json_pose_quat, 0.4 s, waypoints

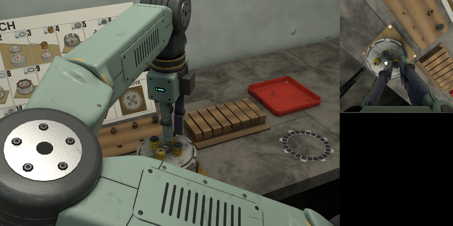R 651 8 110, 0 -1 -100, 63 -78 1, 17. Base. Camera 167 286 538, 71 -41 -57, -51 -86 -3
{"arm": {"position": [0.651, 0.008, 0.110], "rotation": [0.004, 0.943, 0.333, -0.002], "gripper": 0.017}, "base": [0.000, 0.000, 0.000]}

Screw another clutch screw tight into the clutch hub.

{"arm": {"position": [0.650, 0.008, 0.110], "rotation": [0.005, 0.978, 0.209, -0.004], "gripper": 0.000}}
